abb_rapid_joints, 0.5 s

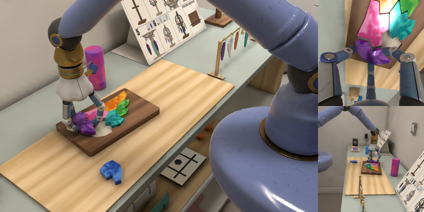R joints -23 48 -5 85 6 47 -148, 561 183 57, -1 1 -100, -96 29 1, 56, tips 0 -47 147, 33 19 147, -20 11 147. Torso joints 529. Base. Camera -28 638 640, 47 -65 -60, -81 -59 0
MoveAbsJ [-23.4,48.5,-5.4,85.3,6.3,46.8,-147.6], vmax, fine, tool0;
g_MoveTo 56.4;
Set_thumb [0.0,-46.8,146.7];
Set_index [33.5,19.5,146.6];
Set_middle [-20.1,11.3,147.3];
Set_torso [529.4];
Set_base [0.0,0.0,0.0];

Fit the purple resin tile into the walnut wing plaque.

MoveAbsJ [-23.2,49.5,-5.2,85.1,6.2,46.0,-147.7], vmax, fine, tool0;
g_MoveTo 41.5;
Set_thumb [0.0,-41.3,146.3];
Set_index [24.7,14.5,144.7];
Set_middle [-11.9,7.8,144.2];
